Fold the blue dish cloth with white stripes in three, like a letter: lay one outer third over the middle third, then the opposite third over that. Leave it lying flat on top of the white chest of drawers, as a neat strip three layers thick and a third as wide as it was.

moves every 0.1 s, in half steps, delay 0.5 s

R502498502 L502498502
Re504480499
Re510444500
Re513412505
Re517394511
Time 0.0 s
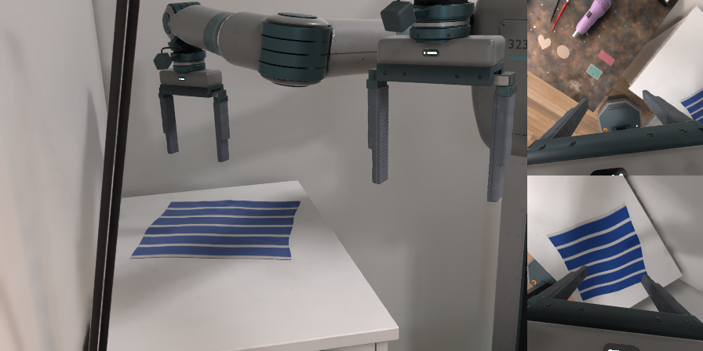C518 R462584546500600500419500558128e512524478 L549562418500600500419500559128e631507397

Re518390516
Re517388523
Re515390531
Re515392538
Re514398544
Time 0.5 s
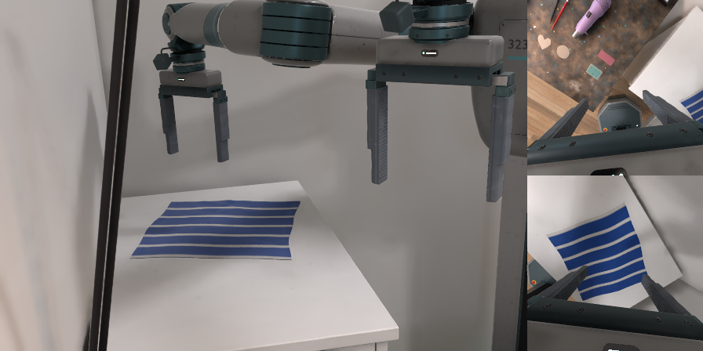C518 R462584546500600500419501559128e513518479 L549562418500600500419500559128e630507397

Re512402551
Re509406557
Re508410562
Re507414566
Re505422569
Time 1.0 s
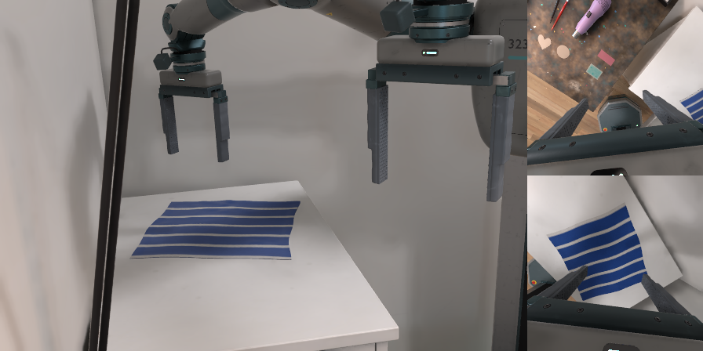C518 R462584546500600500419501559128e516496484 L549562418500600500419500558128e630507397

Re504444554
hold
hold
L504498499
hold
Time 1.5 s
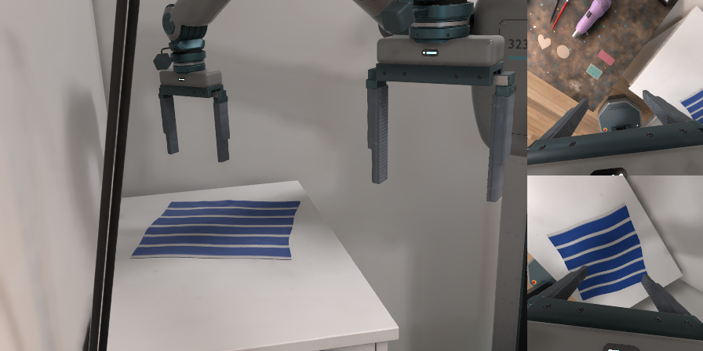C518 R462584546500600500419500559128e518476496 L549562418500600500419500558128e630507397

hold
hold
R498500490499506504493 L490506521499506504493
R490506476497514507479 L476516540497514507479
R482512455494526512500 L455532574494526512500
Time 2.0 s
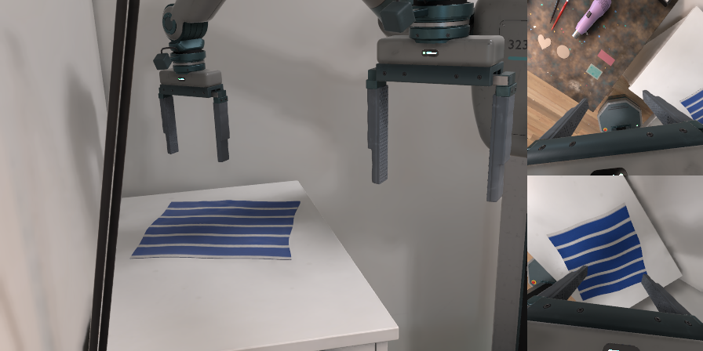C518 R462584546500600500419500558128e518469503 L549562418500600500419500558128e630507397

R473518443493534516486 L440544598493534516465
R468522433492540518500 L430552614492540518500
R468526429490542521485e515524458 L425556624492544520471e433532538
R467526427490544521500e517526457 L424558626490544521500e430532543
R465528428490544521486 L424560626493544522486e429534547
R466530430490544521500 L424562626493544522500
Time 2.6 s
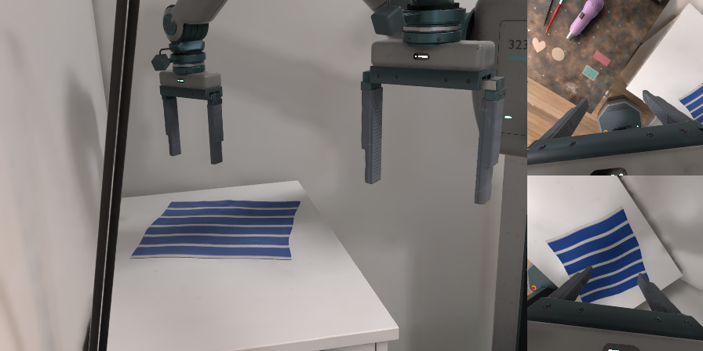C518 R461585543498600499422499563107e519470501 L546564423498600499422499563128e628508398

R466532430490544521486 L424562624493544522486
R466532432490544521500 L425564624492544520500
R468536433490542521486 L426564625490544521486
R469538437490542521500 L427568623490544521500
R470544439490542521493e518554451 L427572623491544523492e437552566
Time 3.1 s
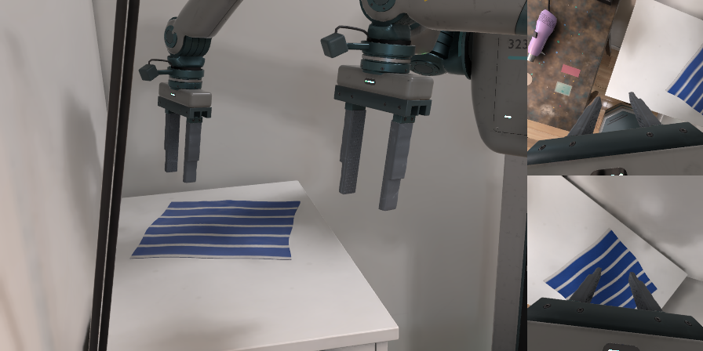C518 R454590530484599496444494582064e522474493 L531575446485599496443495582064e615514405

R471548443490544521500e516556453 L429576621493544522500e443556566
R474552447490544521500e509538469 L432582616493544522500e447560565
R478556456492542520500e513566456 L438586606492542520500e454566562
R482556467492540520500e509550467 L447590592492540520500e463568554
R489550480493532516500e513570458 L462582566494534518500
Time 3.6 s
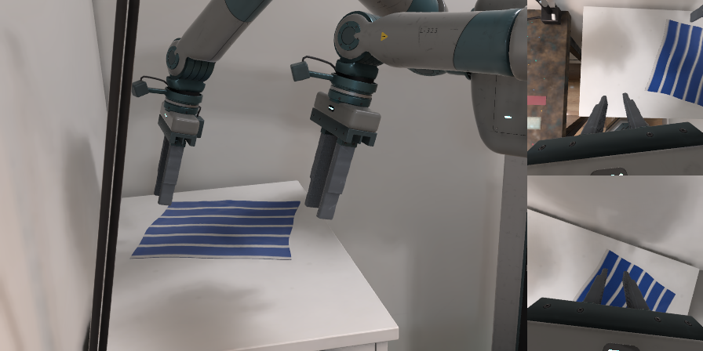C518 R447597516470595497471494595036e526483483 L516588470471596497471494595036e601523417

R495538489495524513500e508554472 L476568540495526513500
R501524496495514507500e505542478 L488542521
hold
R502502502
hold
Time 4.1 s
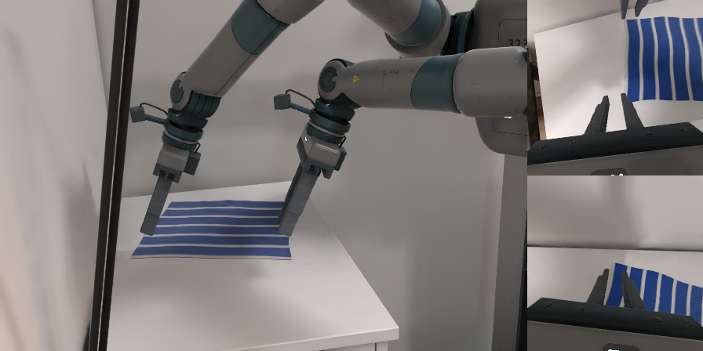C518 R441608507458591503500497600029e529493475 L503604492458591502500498600029e591534430

hold
hold
hold
hold
R504496501 L504498501
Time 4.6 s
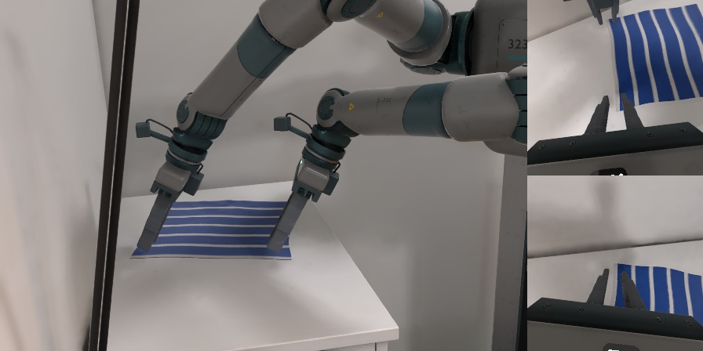C518 R440613505454588505511500599029e530499471 L500613497453588505511500599029e589540433

R504494501 L506496501
hold
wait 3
R502500500 L500500502
R500504500 L501504504
R498508500 L501508506
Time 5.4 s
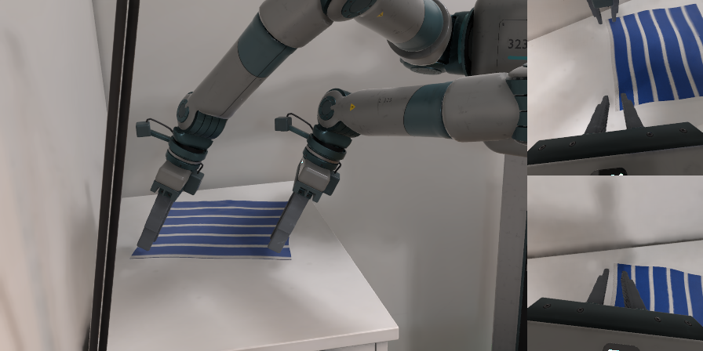C518 R441613505453588505511500599029e531499471 L500613497453588505511500599029e589540432

R498510502 L501512506
R498512502 L501512504
R500512502 L501512504
R502514502 L502512502
R502514502 L502514502
R502514502 L502514502
R502512500 L502514502
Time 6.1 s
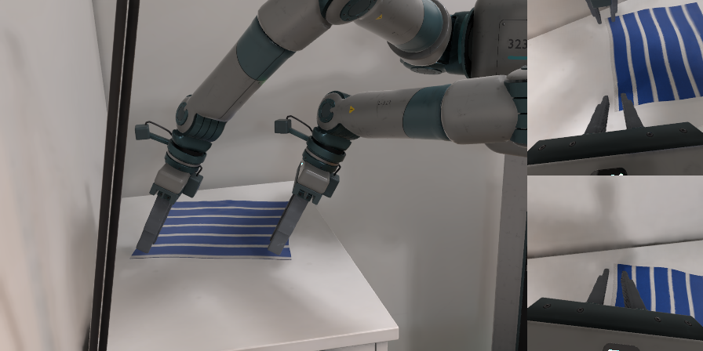C518 R440615505454588505511500599029e530500471 L500615498453588505511500599029e589541433

R502512502 L502514502
R504514501 L504514501
R504514501 L504514499
R502496502 L502498500
R502496500
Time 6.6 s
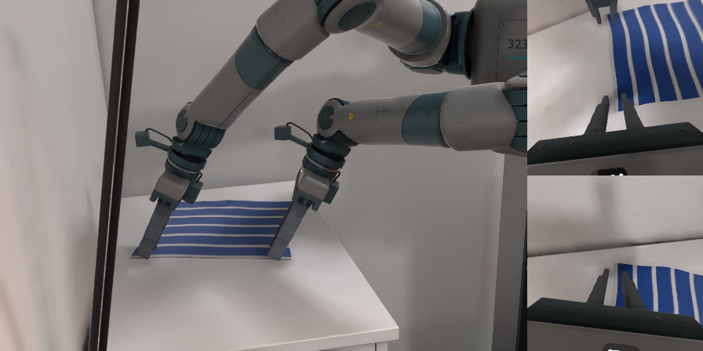C518 R440618505453588505511500599029e529503470 L500618498453588505511500599029e589543434

hold
hold
hold
hold
R504500501 L504500499
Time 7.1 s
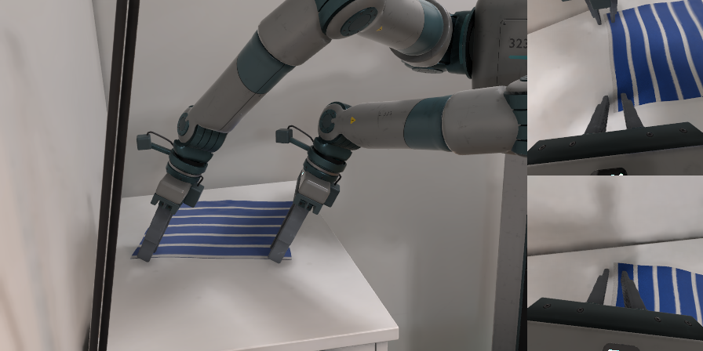C518 R440619505453588505511500599029e529505470 L500619498453588506511500599029e589544434

R504502501 L504504499
hold
R502502502500500500471 L504504499500500500471
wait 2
L502504500
R502500500 L502502500
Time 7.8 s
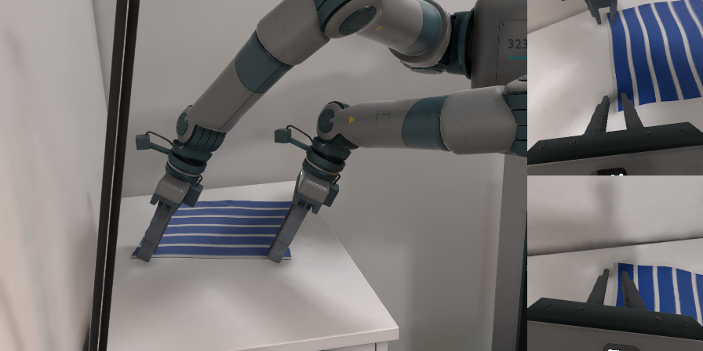C518 R440619505453588505511500599029e529505470 L500619498453588505511500599029e589544434

R502488502 L502490502
R503476503 L503478503
R503474505 L503476503
hold
R503488503
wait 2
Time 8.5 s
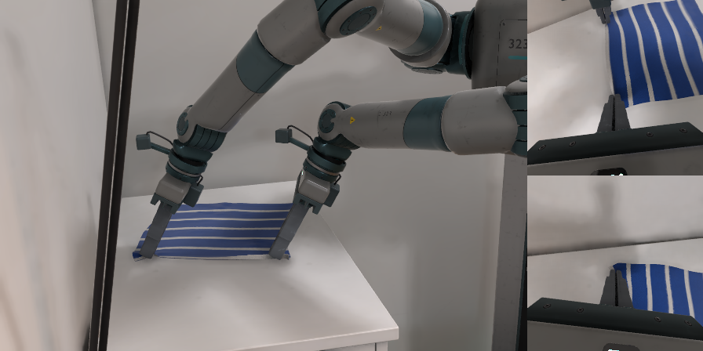C518 R440619505453588505511500599002e529505470 L500619498453588506511500599002e589544434

hold
R503498479 L503496479
R503498452 L503496452
R506498417e524492488 L504496417
R506496390e533496482 L506498390
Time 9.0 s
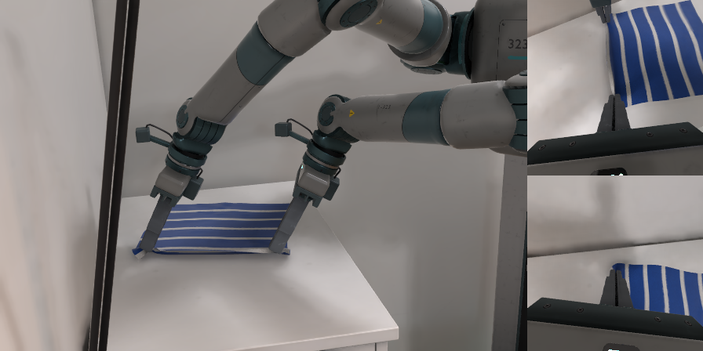C518 R440616506454588505511500599002e530502470 L500616498453588505511500599002e589542434

R507496375e541510474 L506498374
R507496367e551534462 L507498367
R506496365e559556454 L507498367
R507498367e563572451 L509498367
R508498371e556576457 L508498371
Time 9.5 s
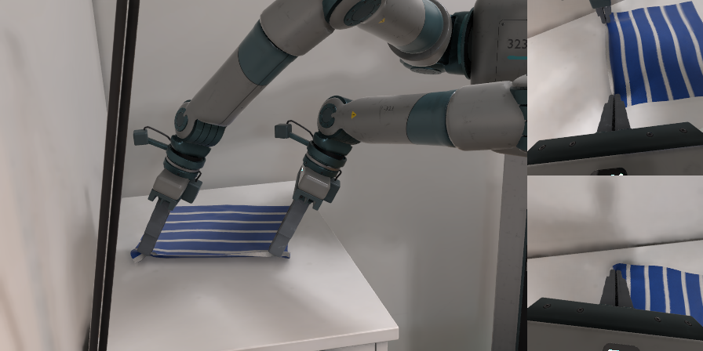C518 R440616500454588505511500599002e531502470 L500616493453588505511500599002e591542430

R508498379e548568467 L507498377
R508494400e534556476 L506494398
R506488429e523538484 L506488427
R507470476e513502495 L507470476
R507452523e505466505 L510452524
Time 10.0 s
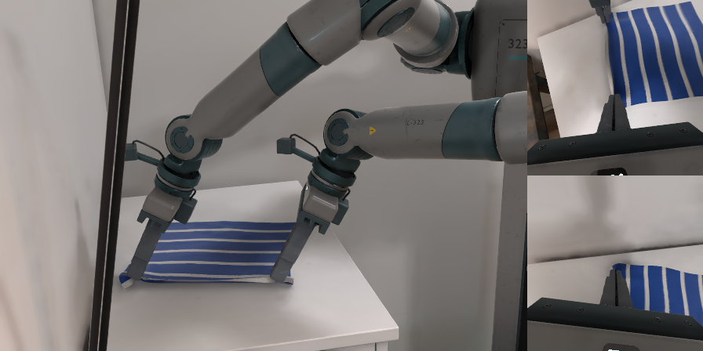C518 R440616475454589505511500599002e542507463 L501616468453588506511500599002e601542416

R509440568e499436515 L512440569
R512440598e489422523 L512440598
R514458618e476424530 L514458616
R516484624e461430537 L516484624
R515514622e448446541 L515514620
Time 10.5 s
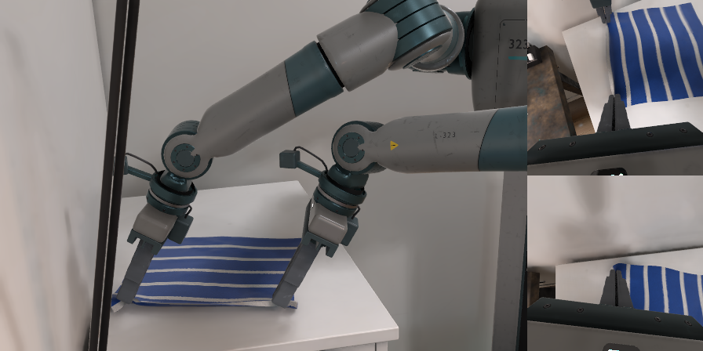C518 R441615457454588506511500599002e549516458 L501615449453588506511500599002e608541409

R515536611e437464541 L515538609
R513550591e442488532 L513550591
R512552569e451510519 L509552568
R508544545e467524508 L508544543
R507534529e480526501 L508534527
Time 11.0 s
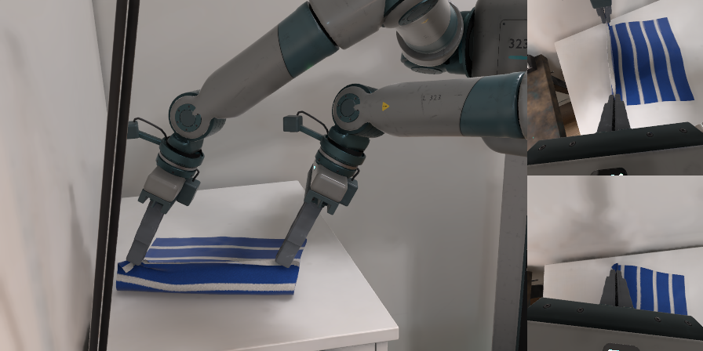C518 R443606474453588505511501599002e547500462 L503606467453588505511500599002e603535414

R506522517e487522499 L505522515
R505512511500500502527e491516498 L505512511500500500527
R504504516e494512499 L504506516
R506500525 L505500523
R506498536 L506498536
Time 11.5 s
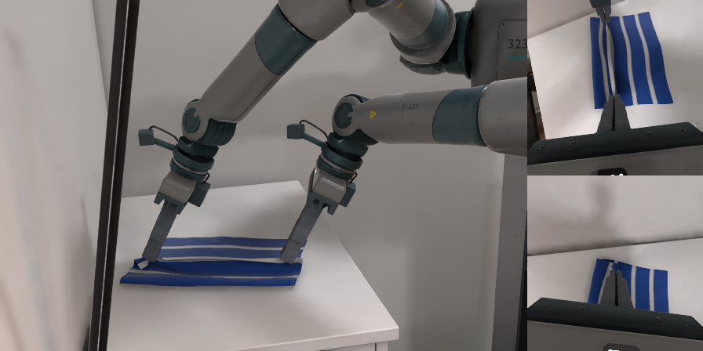C518 R445614491454588505511500599002e537497468 L505614483453588505511500599002e597540422

R508498543 L507496541e486500520
R507502539 L507502539e484500522
R507506531 L505506532
R504506520 L504508520
R505502513 L503502512
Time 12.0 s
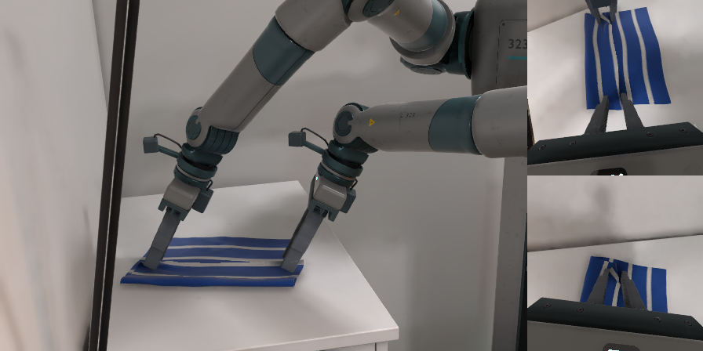C518 R445617494453588505511500599029e536500468 L506617486453588505511500599029e595542423

R505488511500500498500 L504486509500500502500
R504474520501500494500 L506472519501500506500
R505466548499500488500e467460534 L508464545502500510500
R507466578498500482500e452468542 L513466575501500514500
R511478604497500476500 L515476601502502518500
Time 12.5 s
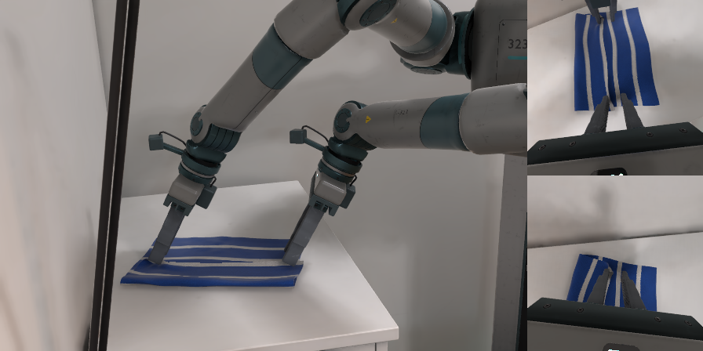C518 R446618501453588505511500599029e535502467 L506618493454588505511500599029e593542427

R513490612496500472500 L517488609502500520500
R512502598498500474500 L515500593502500520500
R511510573499500476500 L512506571502500518500
R508508543 L510506543501500514500
hold
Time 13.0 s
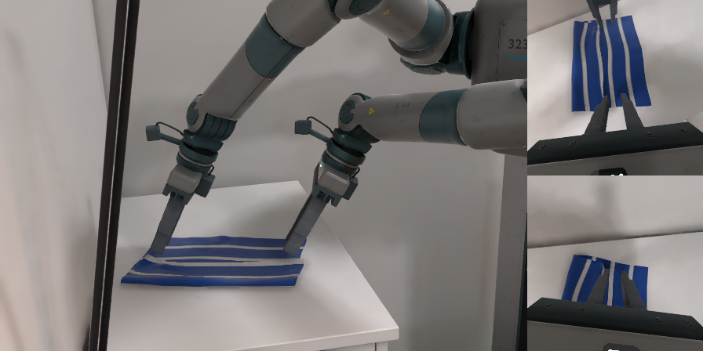C518 R447614506457590505511500599029e532498471 L507614499450586506511500599029e592541429

hold
R503498503
hold
hold
hold
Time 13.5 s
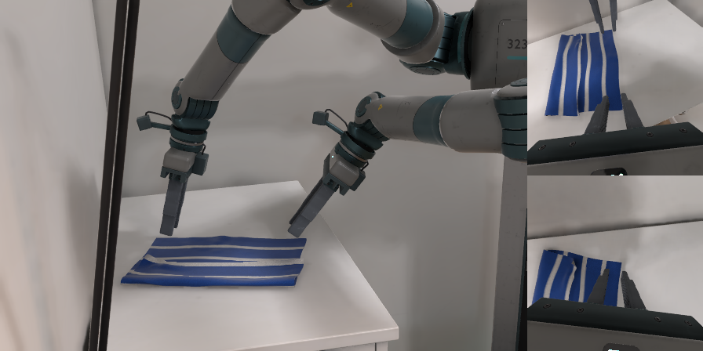C518 R448615524473596503511500599029e519495482 L509614515440580507511500599029e588546436

hold
R501508504 L495510503
R499518506 L489520507e494506512
R499526506 L490526509e495514513
R501526504 L493524506e498514509
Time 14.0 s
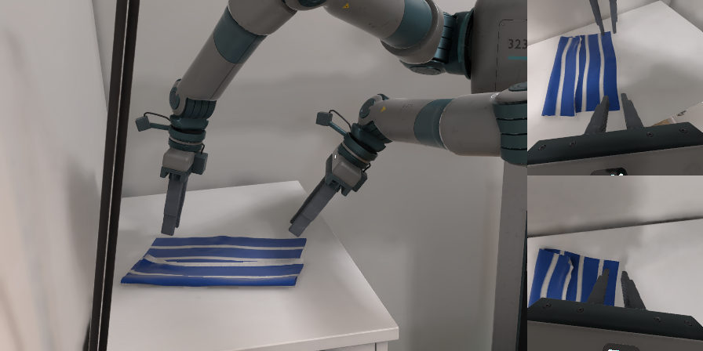C518 R448615525474597503511500599029e518495482 L510614516439579507511500599029e588547437

R502516502 L498516502e500510502
R504508499 Le502508500
hold
R502502502
hold
R502502502500500500471 L504504499500500498471
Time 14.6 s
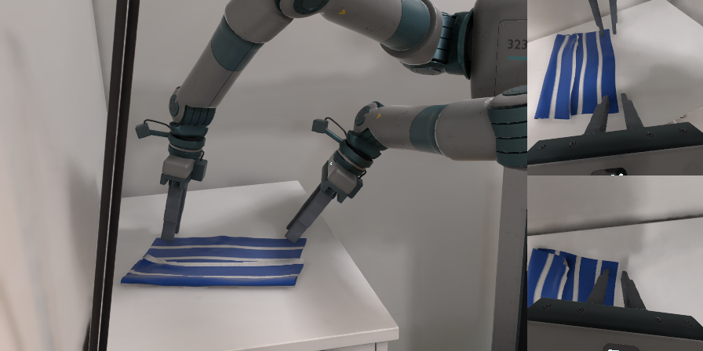C518 R448619525474597503511500599029e516498482 L508618517439579507511500599029e587549438

hold
hold
hold
R502500502 L502502502
R502488500 L502490500
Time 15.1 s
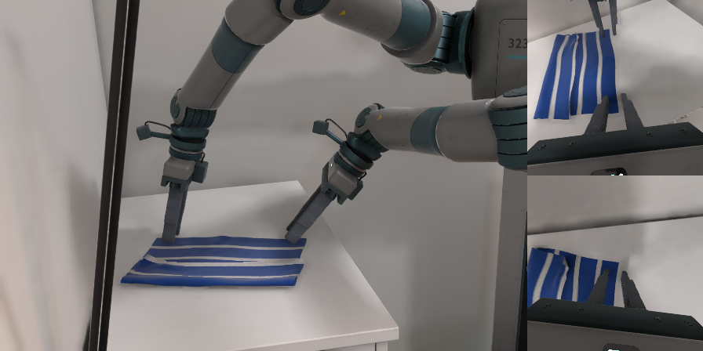C518 R448619525474596503511500599029e516498482 L508618517438578507511500599024e587549439

R502476498 L503480497
R502474498 L503476497
hold
hold
R502494500
hold
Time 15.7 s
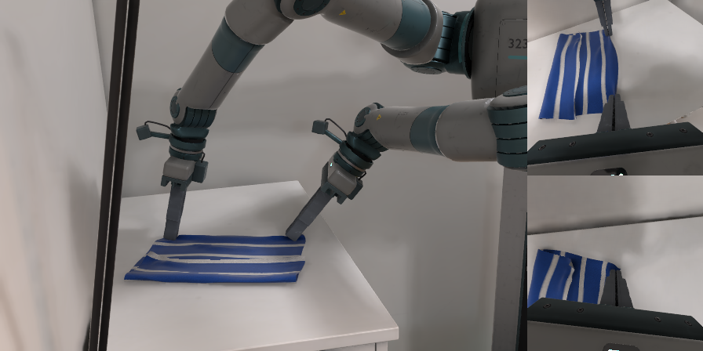C518 R448619525474596503511500599001e516498482 L508618517439579507511500599002e587549439

hold
hold
R499468480 L499470480
R498444455e535474484 L498444453
R494424419 L494426419
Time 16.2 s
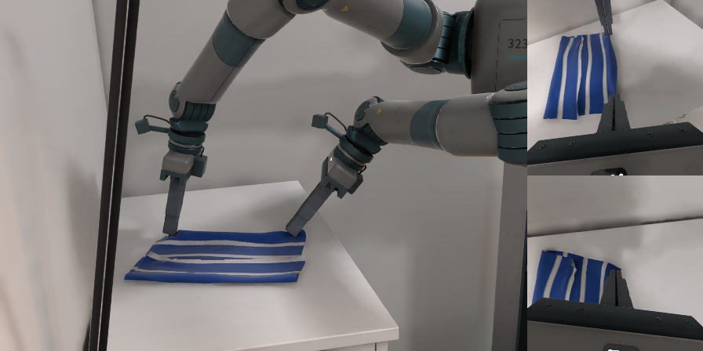C518 R448616525474596503511500599001e517496482 L508615517439579507511500599002e587547438

R493428395 L493428395e544446422
R490450375 L491452377e551458419
R488482367 L486480368e561476414
R489516369 L487516372e560504423
R490540381 L490540381e553520437
R492552403498500500500 L493552405
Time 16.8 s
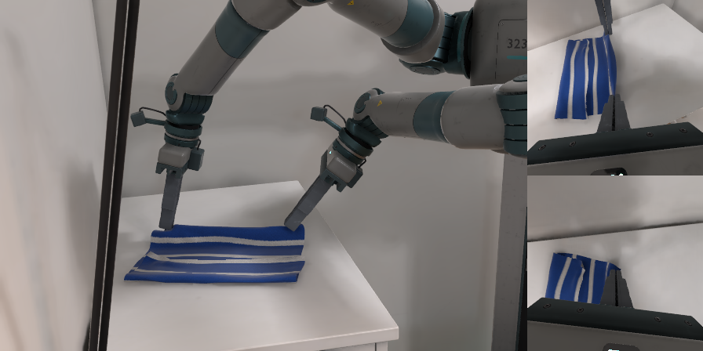C518 R447610519474596503511500599001e522493480 L507609511439579506511500599002e589543433

R496552427 L496552429500500502500
R498544453498500500500 L498544455
R500534471 L500534471
R500522484 L501522485
R502512489498500500528 L502512489500500500527
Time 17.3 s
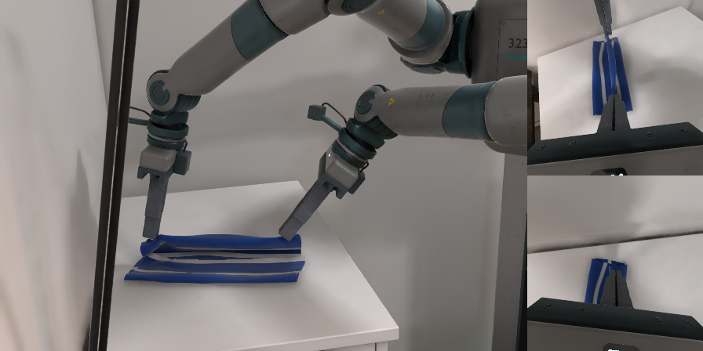C518 R444607495474597504511499599001e532499470 L504607487439579507511500599002e599539418

R501504485 L503506485
R501498477 L501500477
R498496466 L498498466
R499498459 L497498460
R499504461e503520493 L497504462
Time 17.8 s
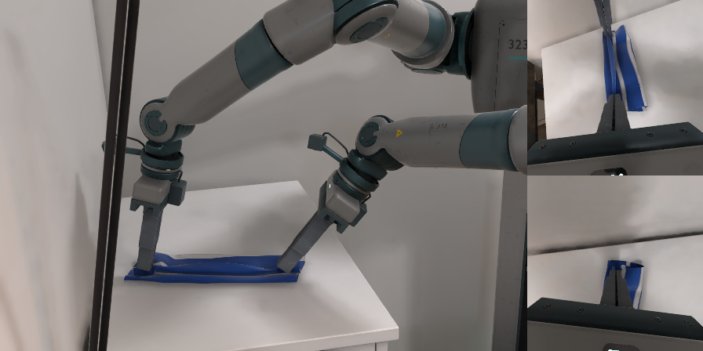C518 R443616485474597503511500599001e533508467 L503615477439579507511500599002e604545414

R499510469 L499510469
R500510482 L502510481
R500504492 L502504489
R502482498 L503482495e500484498
R502454500500500500511 L502454500500500500511e499462496
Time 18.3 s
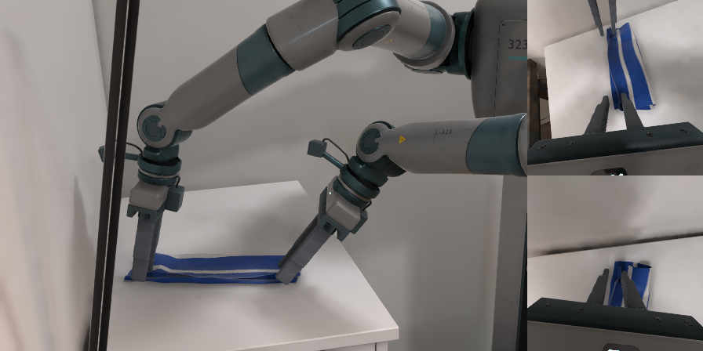C518 R443617480474597503511500599029e534510466 L503616472439579507512500599029e606545412

R504416509 L504418509
R507388521500500500536 L505390521500500500530
R508378533e518428514 L506380536
R507388541e514432517 L507386541
R506420536e507452515 L506420536
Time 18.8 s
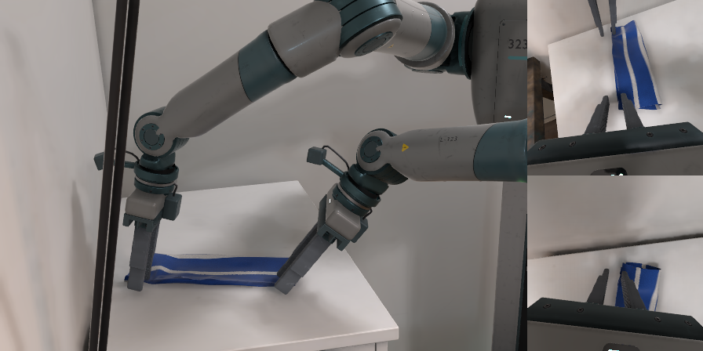C518 R442618476474597503511500599029e534512465 L502617468439579507512500599029e607545410

Re502476508
hold
hold
hold
hold
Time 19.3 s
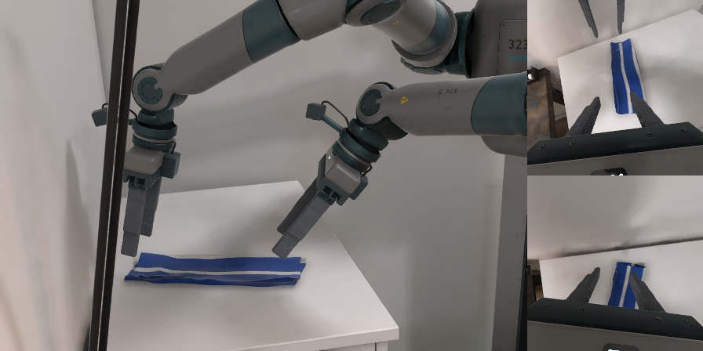C518 R443600480474597503511500599070e538500467 L503599472439579507511500599070e606532411

hold
hold
hold
hold
hold
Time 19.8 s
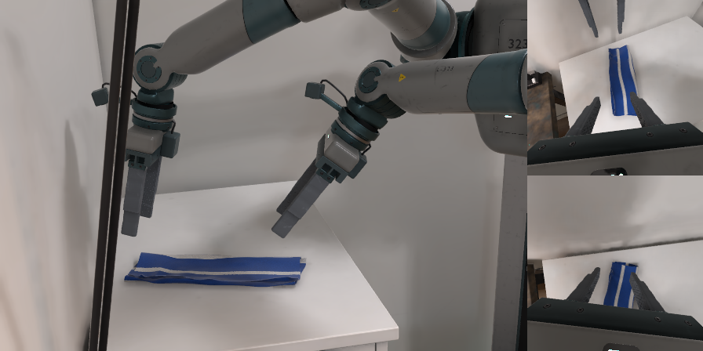C518 R443594482475597503511500599070e538496468 L503594475439579507511500599070e605528412

hold
hold
hold
hold
hold
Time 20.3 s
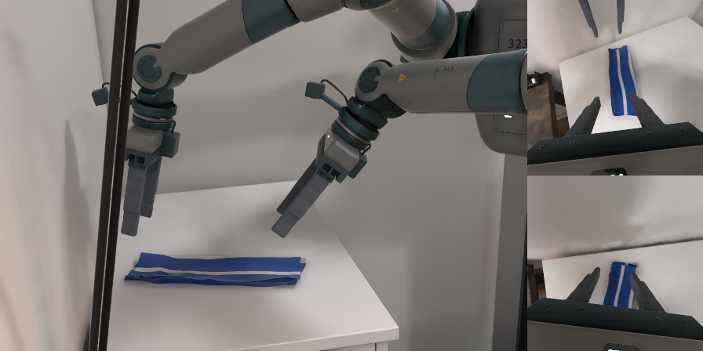C518 R443594482475597503511500599070e538496468 L503594475439579507511500599070e605529412

hold
hold
hold
hold
hold
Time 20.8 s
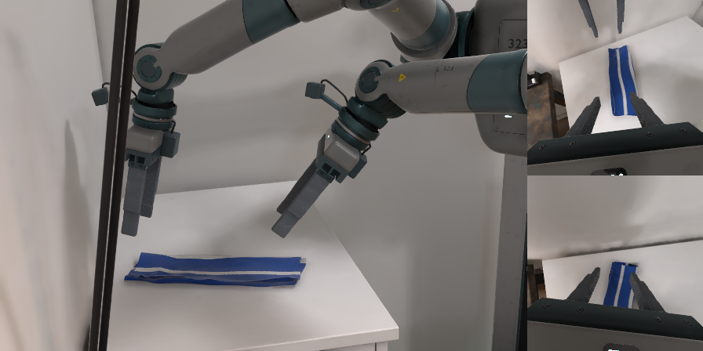C518 R443594482475597503511500599070e538496468 L503594475439579507511500599070e605529412

done
